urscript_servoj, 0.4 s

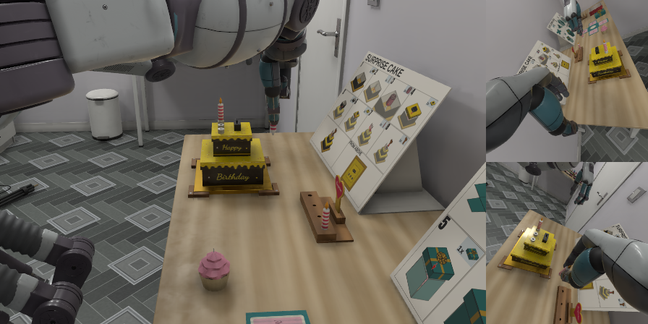R joints -26 118 72 111 121 -59 -30, 672 -206 984, 0 0 -100, 31 95 0, 0, tips 22 45 152, 24 71 154, 9 56 79. L joints 99 49 -31 104 94 -95 -21, 716 240 1004, 0 0 -100, -37 93 0, 68, tips 22 -14 153, 30 -102 155, 6 -102 154. Torso joints 273. Base. Camera 487 -1012 1239, 14 91 -40, 99 -15 0
servoj([-0.4604, 2.0535, 1.2567, 1.9358, 2.1148, -1.0228, -0.5206]) # right
rq_move(255) # right
set_thumb([0.022, 0.045, 0.152]) # right
set_index([0.024, 0.071, 0.154]) # right
set_middle([0.009, 0.056, 0.079]) # right
servoj([1.7208, 0.8474, -0.5454, 1.8067, 1.6343, -1.6540, -0.3626]) # left
rq_move(109) # left
set_thumb([0.022, -0.014, 0.153]) # left
set_index([0.030, -0.102, 0.155]) # left
set_middle([0.006, -0.102, 0.154]) # left
set_torso([0.273])
set_base([0.000, 0.000, 0.0000])

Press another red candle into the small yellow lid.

servoj([-0.3728, 2.0555, 1.2047, 2.0982, 1.8900, -0.9176, -0.0533]) # right
set_thumb([0.025, 0.059, 0.148]) # right
set_index([0.026, 0.057, 0.149]) # right
servoj([1.7226, 0.8476, -0.5448, 1.8073, 1.6346, -1.6551, -0.3620]) # left
rq_move(108) # left
set_thumb([0.021, -0.014, 0.153]) # left
set_base([0.000, 0.000, 0.0001])
